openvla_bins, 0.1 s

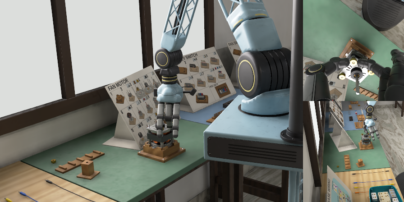R 81 96 1788, 5 96 29, -19 29 -94, 19, tips 0 -22 156, 30 111 167, 0 20 159, -30 110 168. Base. Camera 1524, -6 -96 -29

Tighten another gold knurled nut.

128 128 128 126 97 119 41 128 128 128 128 131 126 128 128 128 128 130 127 128 128 128
